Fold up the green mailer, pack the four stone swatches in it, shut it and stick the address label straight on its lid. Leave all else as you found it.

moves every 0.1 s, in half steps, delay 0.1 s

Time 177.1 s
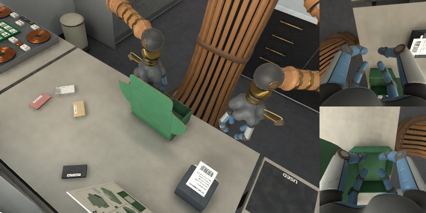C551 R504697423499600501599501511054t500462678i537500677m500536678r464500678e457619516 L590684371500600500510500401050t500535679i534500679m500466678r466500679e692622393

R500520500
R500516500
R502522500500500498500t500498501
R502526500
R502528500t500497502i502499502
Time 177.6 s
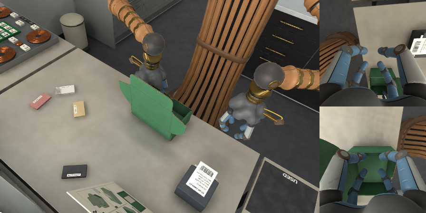C551 R504699422499600501599501510058t500462677i539501677m500540679r460500679e458620515 L590683371500600500510500401050t500535679i534500679m500466678r466500679e691622393

Rt500497502m500499500r501500500
Rt500500501i497499500m500494498r506500498
Rt500503500i494499499m500491497r509500497
hold
R502526502t500502500m500496499r504500499
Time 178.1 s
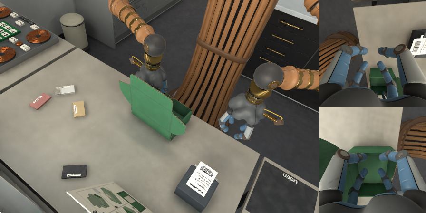C551 R504700422497600502599503510050t500463677i538501676m500534677r466500677e458620514 L590684371500600500510500401050t500535679i534500679m500466678r466500679e691622393

Ri498499501m499500500r500500499
R505520503t500499502i501499502m500503501r497500501
R505500503t500498502i503499502m500504501r496500501
R499480508t500497502m500504501
R487466520499502494500t500498501i504499501m500503501r497500501
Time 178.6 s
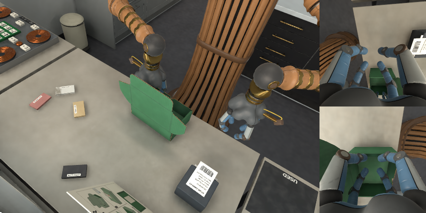C551 R504699422498600501599502510051t500463677i535501677m500534677r466500677e458620515 L590684371500600500510500401050t500535679i534500679m500466678r466500679e692623393

R474460537499506496500t500496501i505499501m500505501r495500501
R459474554500514498500t500493501i507500501m500508501r491500501e475490555
R446488564500520498500t500496501i505500501m500506501r494500501e475496567
R437500570500524500500t500493501i508500501m500509501r491500501e477504579
R431506571500528500500t500497500i504500500m500504500r496500500e482508582
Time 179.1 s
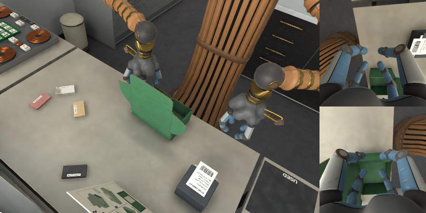C551 R493693434500600500600500498065t500457679i542500678m500542678r458500678e451619533 L590683371500600500510500401050t500535679i534500679m500466678r466500679e692622394

R428506567502528500500t500492500i508500500m500508500r492500500
R428504563502528500500t500498500i502500500m500502500r498500500
R425506560500528500500t500494500i506500500m500507500r493500500
R422508556500528500500t500498500i503500500m500503500r497500500
R426510553502528500500t500492500i508500500m500508500r492500500e498500557
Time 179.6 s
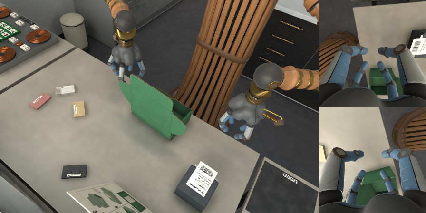C551 R473695451500600500596500471081t500449679i550500679m500550679r450500678e448621556 L590684371500600500510500401050t500535679i534500679m500466678r466500679e692622394

R433512548502524500500t500498500i503500500m500502500r498500500e498498547
R444512540500520502500t500494500i507500500m500507500r493500500
R458512529500514502500t500493500i508500500m500508500r492500500
R478506516500508502500
hold
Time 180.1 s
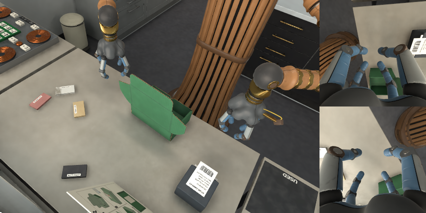C551 R457698462500600500589500454099t500440679i559500679m500559679r441500679e448622566 L590683371500600500510500401050t500535679i534500679m500466678r466500679e692622393

hold
hold
hold
B504500500
B510500501
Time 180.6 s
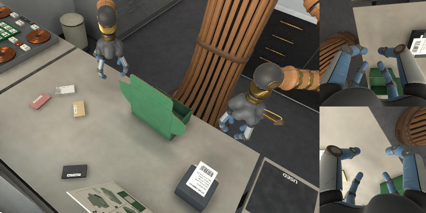C551 R457698462500600500588500453104t500438679i562500679m500562679r438500679e448622566 L590684371500600500510500401050t500535679i534500679m500466678r466500679e692622393

B517500501
R500502498 B524500500
B531500500
B536500501
B539499501
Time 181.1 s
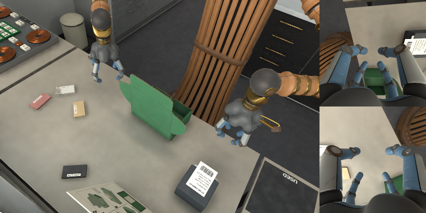C551 R450698451500600500588500453104t500438679i562500679m500562679r438500679e440622553 L583684361500600500510500401050t500535679i534500679m500466678r466500679e683622381

B542499501
B544500501
B545500501
B544499501
B543499501
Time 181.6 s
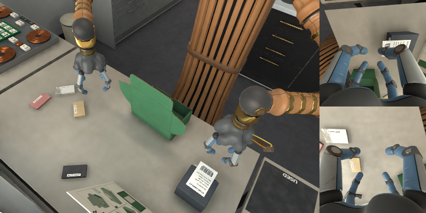C551 R436698431500600500589500454104t500438679i562500679m500562679r438500679e426622534 L570684341500600500511500401050t500535679i534500679m500466678r466500679e670622362

B540500501
B536500501
B530500501
B524500500
B518500500
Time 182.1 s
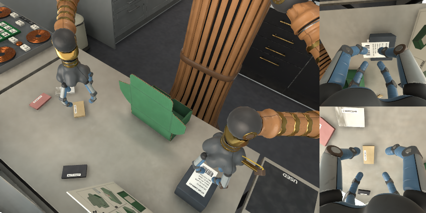C551 R425698414500600500589500454104t500438679i562500679m500562679r438500679e415622518 L559684325500600500511500401050t500535679i534500679m500466678r466500679e660622348

B511500500
hold
hold
R503504504t500501500
R502544510500502500500i499500500m500499500r501500500
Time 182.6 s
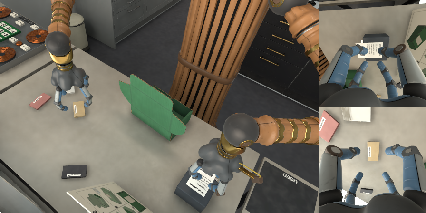C551 R423698412500600500589500454104t500438679i562500679m500562679r438500679e413622516 L557683322500600500511500401050t500535679i534500679m500466678r466500679e658622345

R498582514t500502500i497500500m500497500r502500500
R498582513500502500500t500503500i496500500m500496500r504500500
R500562510t500507499i491500499m500491499r509500499
R503540508t500501500i499500500m500499500r501500500
R505524503i500500501r500500501
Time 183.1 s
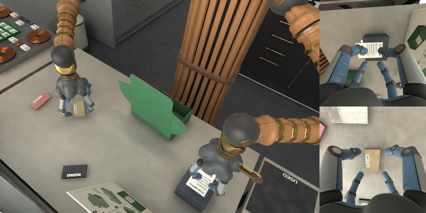C551 R423716415500600501588500453093t500444679i556500678m500556678r444500678e417631518 L557684322500600500511500401050t500535679i534500679m500466678r466500679e658622345

R502512502i502500501m500503501r498500501
Rt500499500i501500500
hold
Rt500505500i494500500m500495500r505500500
Ri495500500r505500500
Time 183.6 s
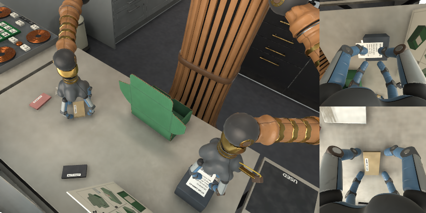C551 R423718414500600500588500453096t500442679i557500679m500558679r443500679e418632518 L557684322500600500511500401050t500535679i534500679m500466678r466500679e658622345

Rt500505500i495500500m500495500r505500500
Rt500505500i495500500m500495500r505500500
Rt500505500i495500500m500495500r505500500
Rt500505500i495500500m500495500r505500500
Rt500505500i495500500m500495500r505500500
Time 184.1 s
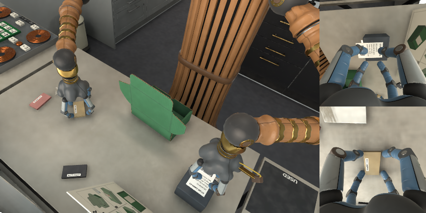C551 R423718414500600500588500453081t500451679i550500679m500551679r450500679e418632518 L557684322500600500511500401050t500535679i534500679m500466678r466500679e658622345

Rt500505500i495500500m500495500r505500500
Rt500502500i495500500m500495500r505500500
Rt500499500i500499500m500495500r506500500
R502500502t500504499i495499499m500496499r504500499
Rt500511497i487500496m500488496r513500496
Rt500517494i478500492m499481492r520501492
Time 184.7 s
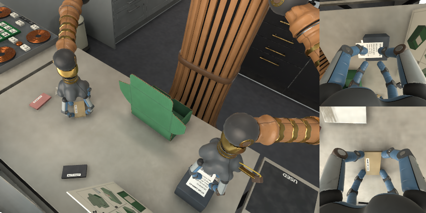C551 R423718414500600500588500453073t500454679i547500679m501546679r454499679e418632518 L557684322500600500511500401050t500535679i534500679m500466678r466500679e658622345

Rt500517494i477499491m499479492r522501492
Ri479496492m497481493r518503493
R502492502t500511495i486492495m494488496r511506496e495492495
R502476502t500507497i486495495m496487495r512504495e492484499
R508452509t500508497i486495495m496486495r513505495e491478506
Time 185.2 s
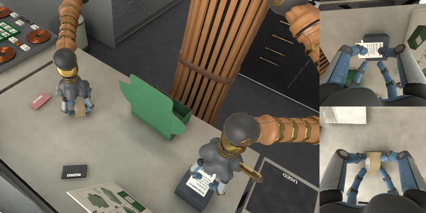C551 R423717415500600500588500453057t500462676i539505676m504539676r462495676e417630518 L557684322500600500511500401050t500535679i534500679m500466678r466500679e658623345

R520430523500498500500i485495494r514505494e489472520
R535422539500494500500e491472530
R547424549500492500500e492472538
R555430551500492498500e496474533
R559432549502490498500e495474529
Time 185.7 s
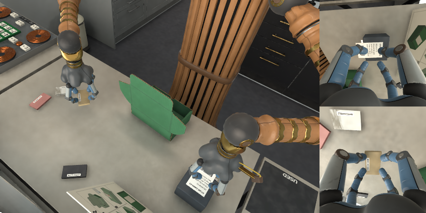C551 R432698423499600499590501457057t500462677i539505677m504538676r462494676e415623528 L557683322500600500511500401050t500535679i534500679m500466678r466500679e658622345

R564428544502490498500e493472519
R570424539502490500500
R575422534502488500500
R578426529502488498500
R578430519502488498500
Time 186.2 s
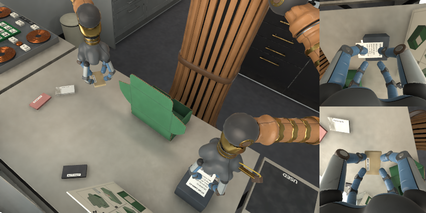C551 R450678434499600499594501466056t500462677i539505677m504538676r462494676e413615531 L557684322500600500511500401050t500535679i534500679m500466678r466500679e658622345

R583432510502488498500e477446449
R587434499502488498500e472424430
R590438493502486498500e481442412
R595448486502484498500e489468398
R598456479502484498500e496478383
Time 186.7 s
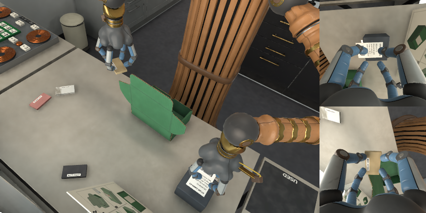C551 R473661435499600500597501477056t500462677i539505677m504538676r462494676e408601512 L557684322500600500511500401050t500535679i534500679m500466678r466500679e658622345

R597466471500484498500
R596480465500484498500
R594502459502482498500
R593522454500482498500
R586542455500484498500
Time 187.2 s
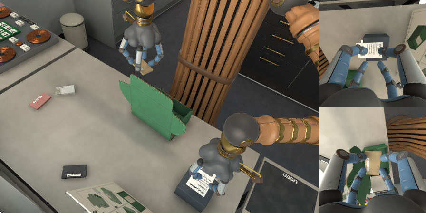C551 R499657425499600501600501493056t500462677i539506677m504538676r462494676e413601476 L557684322500600500511500401050t500535679i534500679m500466678r466500679e658622345

R574558459500486498500e542534412
R563572463498488498500e539538432
R551580469498488498500
R538582473498488498500
R528584477498490498500
